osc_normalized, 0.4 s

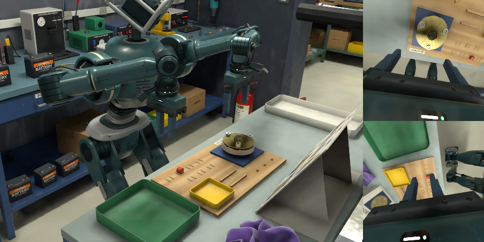R 425 -263 1069, 0 0 -100, -100 0 0, 30. L 446 76 1064, 0 0 -100, 0 -100 0, 105. Base. Camera 1088 -1006 1575, -57 70 -42, 76 65 4

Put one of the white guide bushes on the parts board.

[0.000, 0.000, 0.000, 0.000, 0.000, 0.000, 0.46, 0.307, 0.091, -0.321, 0.001, 0.002, -0.013, 0.15, 0.000, 0.000, 0.000]
